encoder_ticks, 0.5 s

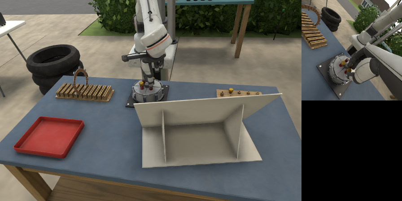R joints -17 38 70 -58 144 118, 555 128 117, -6 1 -100, -93 -37 5, 20, tips 22 46 177, 34 87 178, 9 87 178, -14 57 94, -31 55 84. Torso joints 475. Base. Camera 1305 315 636, -75 -19 -64, -19 98 -7
1852,2486,2847,1382,3686,3388,20,22,46,177,34,87,178,9,87,178,-14,57,94,-31,55,84,475,0,0,2048

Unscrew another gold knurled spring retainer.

1969,2453,2919,1780,3492,3894,20,21,46,177,34,86,178,9,87,177,-14,58,93,-30,55,84,475,0,0,2048
